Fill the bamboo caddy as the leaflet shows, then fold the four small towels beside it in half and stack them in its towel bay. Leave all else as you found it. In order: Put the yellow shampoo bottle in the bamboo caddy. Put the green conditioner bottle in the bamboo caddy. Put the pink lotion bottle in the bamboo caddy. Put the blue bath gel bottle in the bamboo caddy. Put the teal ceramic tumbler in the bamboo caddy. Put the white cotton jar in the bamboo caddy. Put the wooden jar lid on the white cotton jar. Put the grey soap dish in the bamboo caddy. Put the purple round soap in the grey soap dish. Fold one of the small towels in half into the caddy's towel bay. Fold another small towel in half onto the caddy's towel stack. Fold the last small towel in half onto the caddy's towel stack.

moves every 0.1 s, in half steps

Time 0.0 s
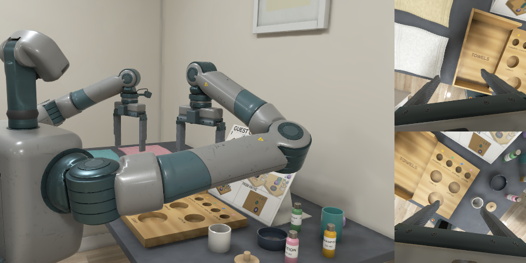C511 R501578521500600500578500437128e549548462 L435587609500600500578500437128e359555607

R500498497 L500498497
R504500496
R511500494500502500494e504496487
R528502488500504500500e510482463
R548504482500506500493e515468437
R574506474500510500500e520460409
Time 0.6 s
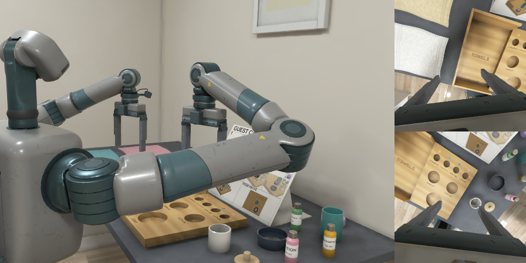C511 R505579519500600500577500436115e550546457 L435587609500600500578500437128e359555607

R598510466500512500493e518456393
R614512462501514499500e514452384 L499498499
R622512459501516499493e508454387
R623512457501516499500e506470398
R623512457501516499493e506496418
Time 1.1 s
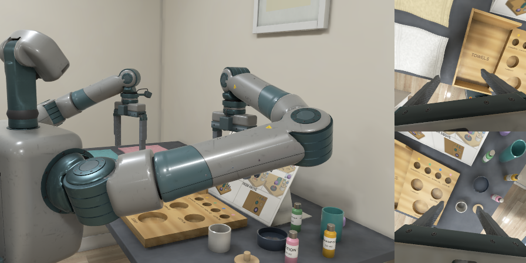C511 R527582512500600500570500429101e553537435 L435587609500600500578500437128e358555607

R625512458501516499500e508516433
R625512458500516500493e508524445
R625514458500516500500e507526452
R622514459500516500493e505520460
R622514459500516497500
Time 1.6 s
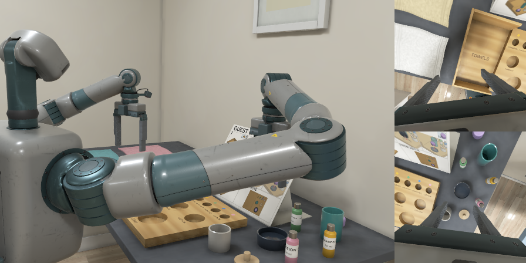C511 R553585504499600500562501421080e554540422 L436587609500600500578500437128e359556607

R622512459500516497492
R622514459500516497500
R622518461500516497495
R616534464500516497500
R607552472500514497500
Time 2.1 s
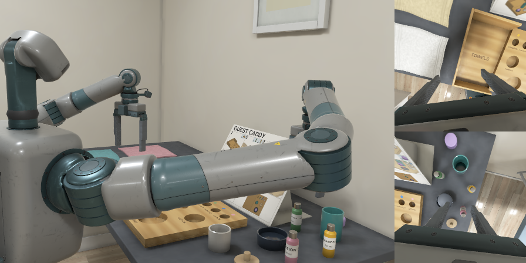C511 R576588496499600500553501415067e555544417 L436587609500600500578500437128e359556607

R589566482500512497500
R566572491500508497497
R542562496500506497500
R525546499
R511524500
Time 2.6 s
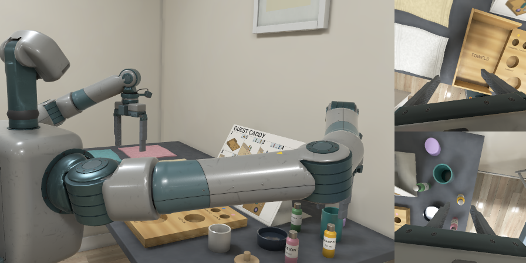C511 R592602493499600500547500412064e556550417 L436587609500600500578500437128e359556607

hold
R500502500
hold
hold
hold
hold
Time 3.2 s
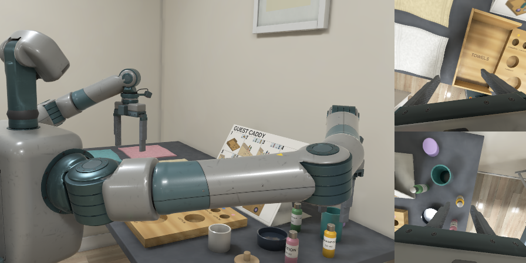C511 R593604493500600500547500412064e556551417 L436587609500600500578500437128e359556607

hold
R496494499
hold
R496494499
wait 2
R497502500
R497510500500500500496
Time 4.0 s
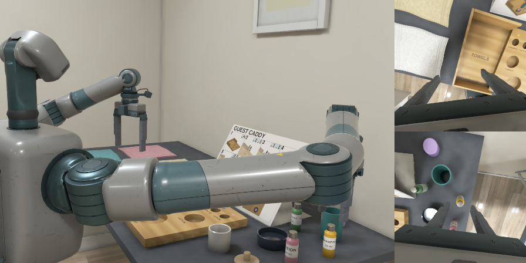C511 R593603493500600500547500412064e556551417 L436587609500600500578500437128e359556607

R497524500
R496540499500500500492e501508501
R496558499e503520500
R496570499500500500497e503522500
R497568500e503530500
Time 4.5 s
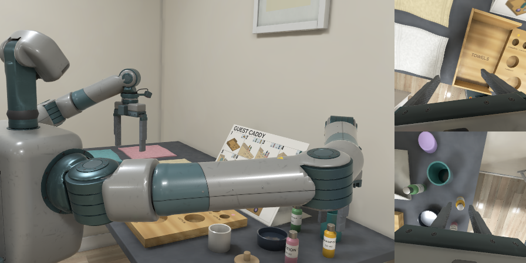C511 R593611493500600500547500412053e556554416 L436587609500600500578500437128e359555607

R499558499e503524503
R499542499
R497528500
R497514500
R497504500500500500503
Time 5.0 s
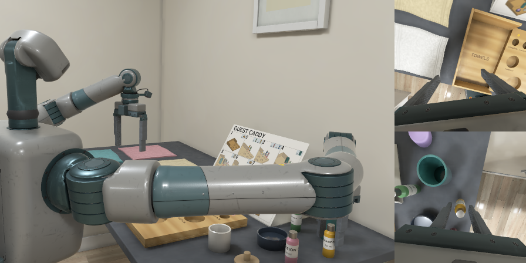C511 R593622493500600500547500412053e557557416 L436587609500600500578500437128e359555607

hold
R499498499500500500496
hold
hold
hold
hold
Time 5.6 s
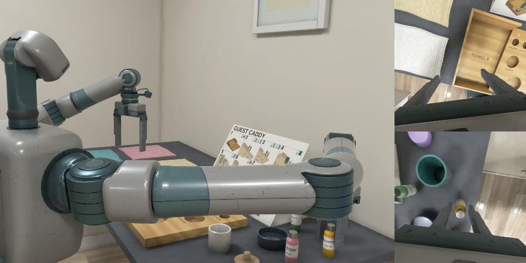C511 R593622493500600500547500412052e557557416 L436587609500600500578500437128e359555607

R497496500500500500494
hold
R497496500500500500494
hold
R497498500501500499494
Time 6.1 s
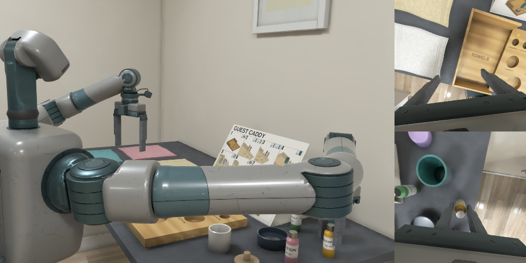C511 R593622493500600500547500412033e557557416 L436587609500600500578500437128e359555607

hold
R497498497500500500494
hold
R499498499500500500494
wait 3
R497488500
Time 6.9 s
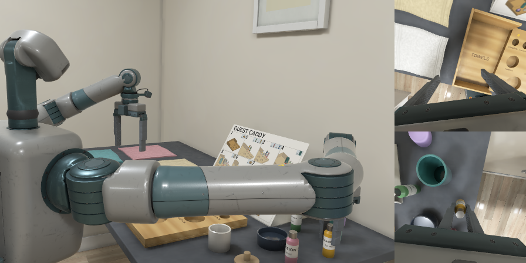C511 R593622493500600500547500412031e557557416 L436587609500600500578500437128e359555607

R497478500
R497454500
R494434503
R479416516
R458414535
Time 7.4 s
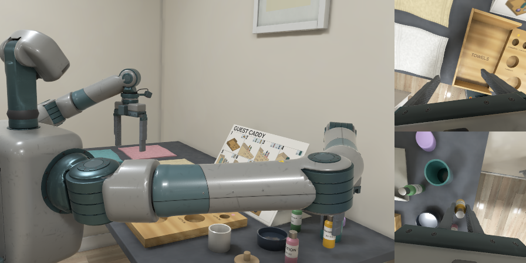C511 R592613494500600501547501412031e556554416 L436587609500600500578500437128e359555607

R434432558
R416460577
R405482589e498480569
R401494590
R399496592
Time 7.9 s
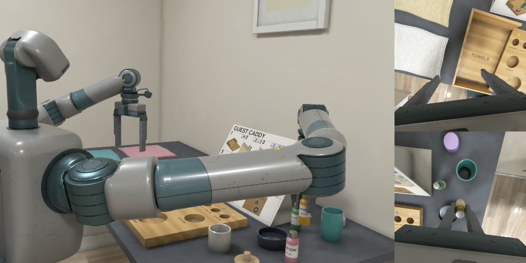C511 R577605509500600500547500412031e556549427 L436587609500600500578500437128e359556607

R399496592
R399498592
R399498592
R399498592
R401498590e478490595
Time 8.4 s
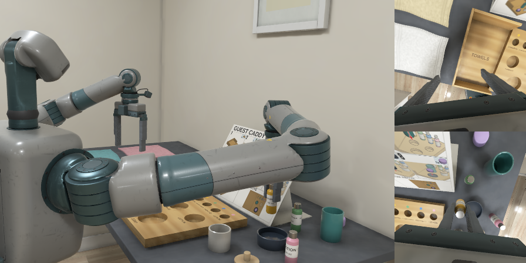C511 R556605528500600500547500412031e554548444 L435587609500600500578500437128e359556607

R401498590e473486598
R401498590
R399498592
R401498590
R401498590
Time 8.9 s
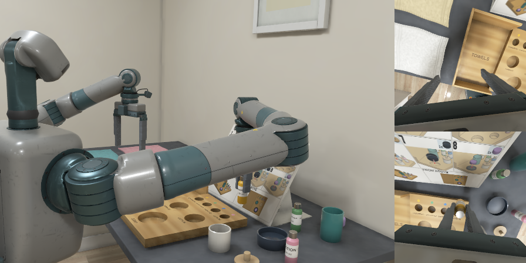C511 R538605546500600500547500412031e548545464 L435587609500600500578500437128e359556607

R401498590
R401498590
R401498590
R399502589
R405508586e430500594
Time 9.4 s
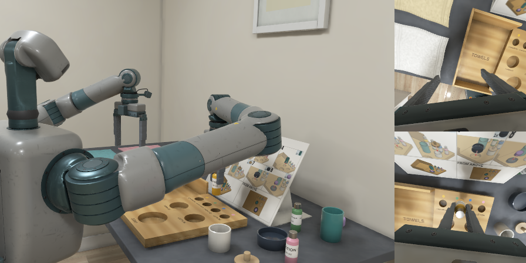C511 R516605567500600499547500412031e537545485 L435587609500600500578500437128e359555607

R420524570
R441536551
R464540529
R479532516
R492518506
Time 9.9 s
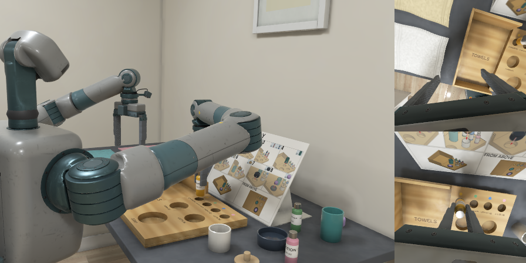C511 R504612578500600500547500412031e528547496 L435587609500600500578500437128e359556607

hold
hold
hold
hold
R500498497500502500500
hold
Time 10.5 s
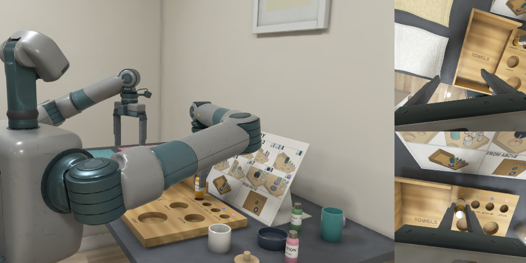C511 R504613578500600500547500412031e528548496 L435587609500600500578500437128e358556607

R498500496
R498502493
R498506493
R500508494
R500512497
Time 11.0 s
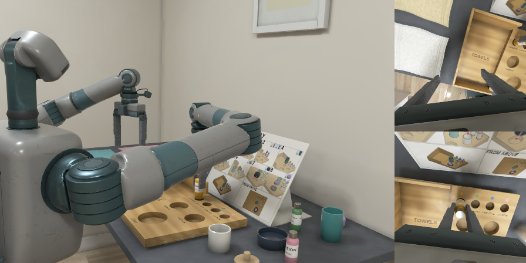C511 R503614578500600500546500411031e528548496 L435587609500600500578500437128e358556607

R500512497
R500514497
R500512497
R500512497
R500512497
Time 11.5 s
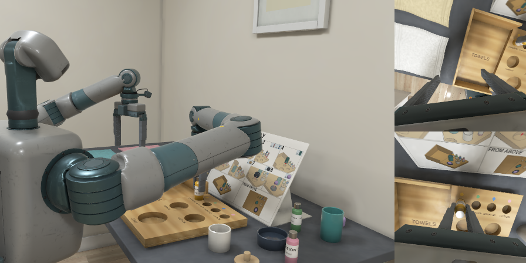C511 R503617578500600500546500411031e528550496 L435587609500600500578500437128e358556607

R500514497
R500514497
R500512497
R500512497
R500510497
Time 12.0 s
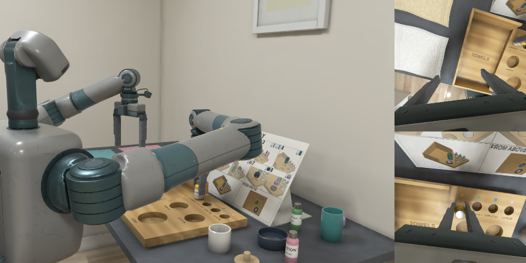C511 R503619578500600500546500411031e529552496 L435587609500600500578500437128e358556607

R500512497
R500498497
hold
hold
hold
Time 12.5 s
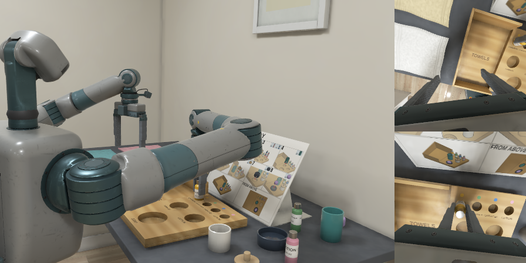C511 R503619578500600500546500411031e529552496 L435587609500600500578500437128e359556607

hold
hold
R500498497500500500523
hold
hold
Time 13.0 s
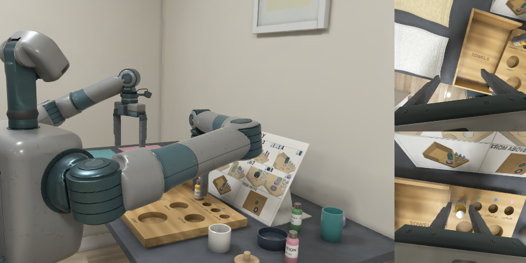C511 R503619578500600500546500411054e529552496 L435587609500600500578500437128e358556607

hold
hold
hold
hold
R501498496
R503500494
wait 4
R500490497
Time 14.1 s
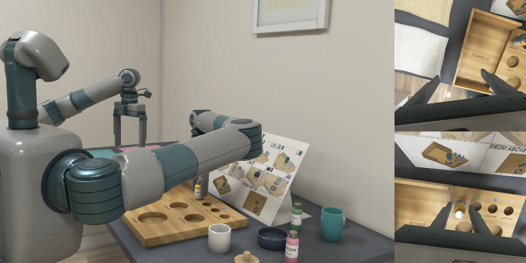C511 R504620578500600500546500411054e529552496 L435587609500600500578500437128e358556607

R500478497
R500456497
R500436497
R507416493500504500500
R515410487500510500500
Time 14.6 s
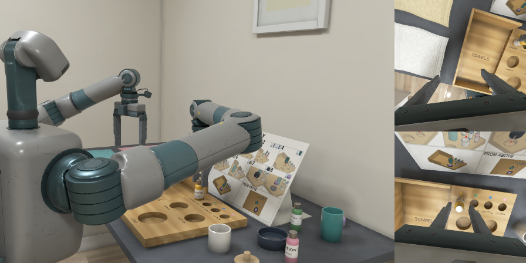C511 R504609577500600500545500411054e528547496 L435587609500600500578500437128e358556607

R532430472500524500500
R544458459500536500504
R555482450500544500500
R559490446500546500500
R561494445500548500497
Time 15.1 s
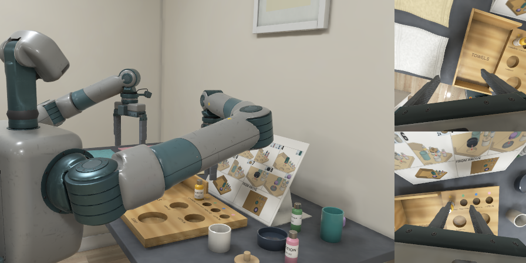C511 R514602569500600500520500402058e534542488 L435587609500600500578500437128e359556607

R562494443500548500500
R562496443500548500500
R562496443500548500500
R561496445500548500500e531496444
R561494445500548500500e528494447
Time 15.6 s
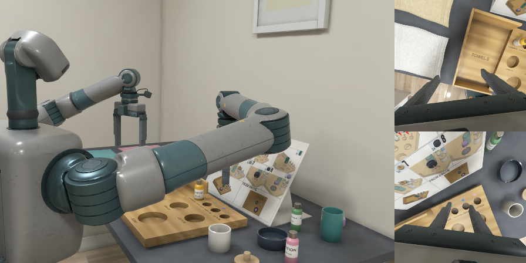C511 R526601558500600500486500401055e542541475 L435587609500600500578500437128e358556607

R561494445500546500500
R561494445499546501505
R561496445499546501500
R562496446500548500497
R561496447500548500500
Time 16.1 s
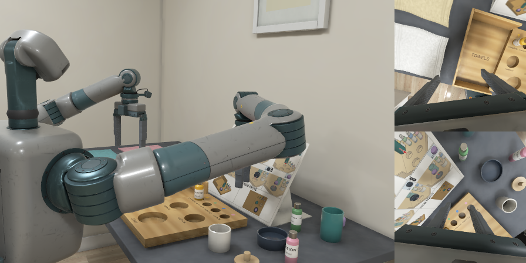C511 R538601548500600500457500410060e547541463 L435587609500600500578500437128e358555607

R561496447500548500500
R562496452500548500500
R568498454500548500500
R582502457500544500500
R599508459499540499500e509506473
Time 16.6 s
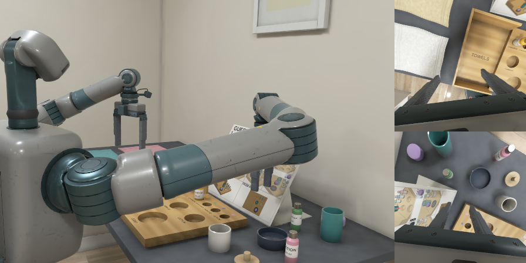C511 R554600538499600500427500432057e551542453 L435587609500600500578500437128e358555607

R615514466499538499500
R622516473499534499500
R611516479501530499500
R593514483501524499500
R566510488501518499500
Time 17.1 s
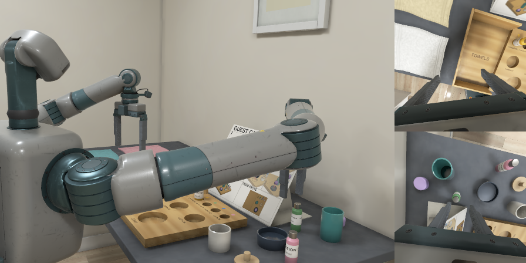C511 R576604533499600500414499450057e552544451 L436587609500600500578500437128e358555607

R544506492500512497500
R523502497
R510500498
hold
R499498499500500500500
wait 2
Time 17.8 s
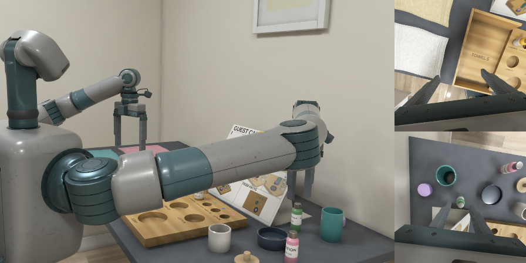C511 R581605532500600500412500453057e552545452 L435587609500600500578500437128e358555607

hold
hold
hold
R497498500
R496498502
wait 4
R497506497
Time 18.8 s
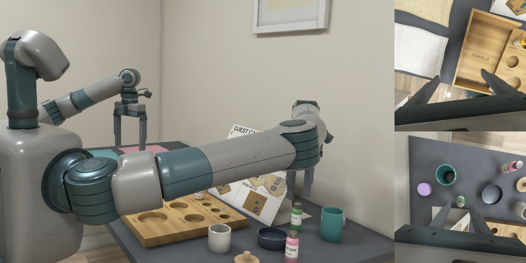C511 R580605532500600500412500453057e552545452 L435587609500600500578500437128e358555607

R497516497500500500503
R497538497
R497556497500500500494
R496570496
R497572494
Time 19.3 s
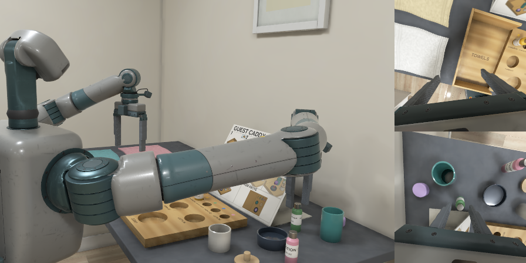C511 R580613532500600500412500453054e553549451 L435587609500600500578500437128e358555607

R496558496
R497542497
R497522497
R497510497501500499503
hold
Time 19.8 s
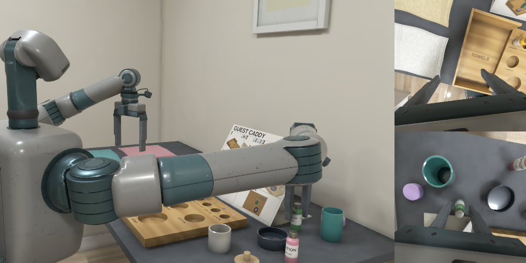C511 R580622532500600500412500453057e553553450 L435587609500600500578500437128e358555607

R499498499500500500494
hold
hold
hold
hold
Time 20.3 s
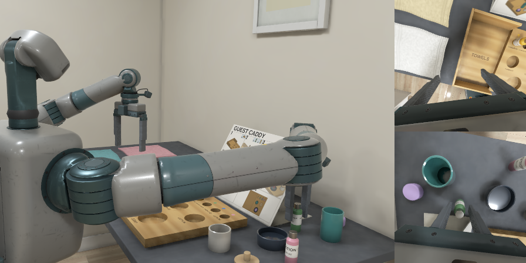C511 R580622532500600500412500453051e553553451 L435587609500600500578500437128e358555607

R499496499501500499494
hold
R499498499500500500494
hold
R497498500500500500494
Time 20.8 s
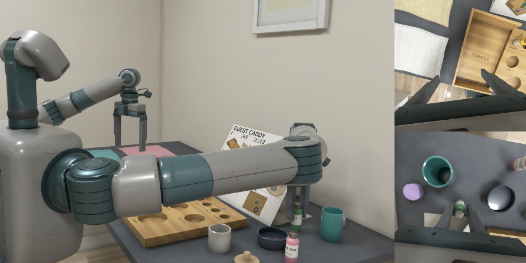C511 R580622532500600500412500453039e553553450 L435587609500600500578500437128e358555607

hold
R497498497500500500494
hold
hold
R499498499500500500494
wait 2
R499490499
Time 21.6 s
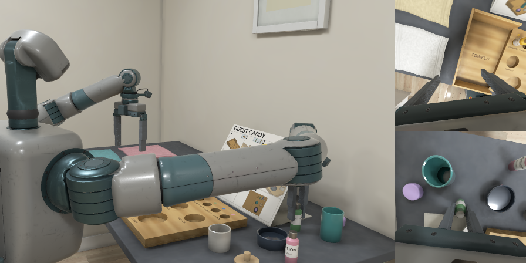C511 R580622532500600500412500453031e553553450 L435587609500600500578500437128e358555607

R497480497
R494458497
R489438495
R469422492e494458494
R445416489
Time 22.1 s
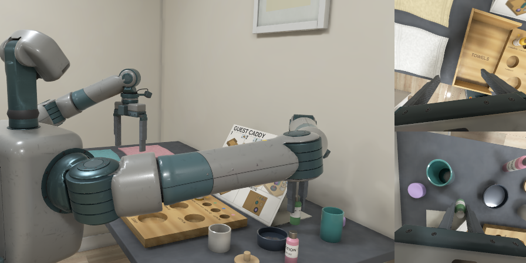C511 R578614531500600500412500453031e553549449 L436587609500600500578500437128e358555607

R416434487
R393458484
R381482486
R375492492
R374494508
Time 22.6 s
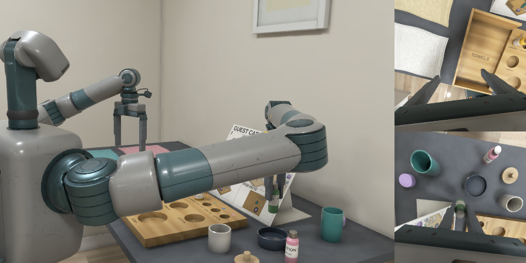C511 R560605529501600500412501453031e553543444 L435587609500600500578500437128e358556607

R378494524
R384496547e482486563
R394498565
R403498579
R408498586
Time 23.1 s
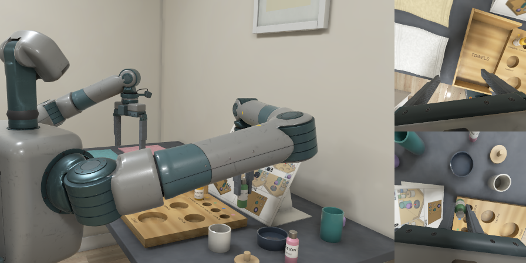C511 R535605539500600499412500453031e550541456 L435587609500600500578500437128e359556607

R409498587
R409498587
R412500587501502499500
R415506584e446498598
R433522571e454508580
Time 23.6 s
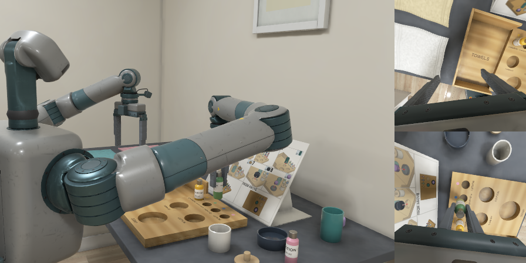C511 R519605556500600499411500453031e540540476 L435587609500600500578500437128e359556607

R452536554503500500500e468518560
R474540533
R486532517
R493518507
hold
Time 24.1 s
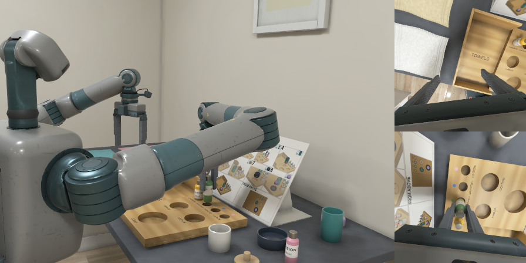C511 R510612566500600500411500454031e536542484 L435587609500600500578500437128e358555607

hold
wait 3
R503498497
R504498496
hold
hold
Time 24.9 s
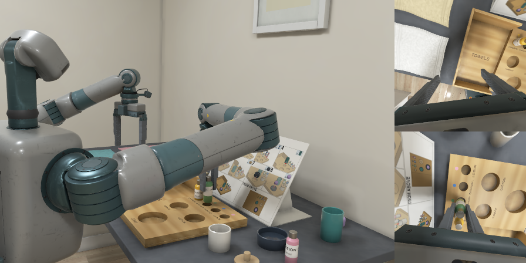C511 R511612566500600500411500454031e536543484 L435587609500600500578500437128e358555607

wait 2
R500500497
R498502496
R498508496
R498510496
R500512497
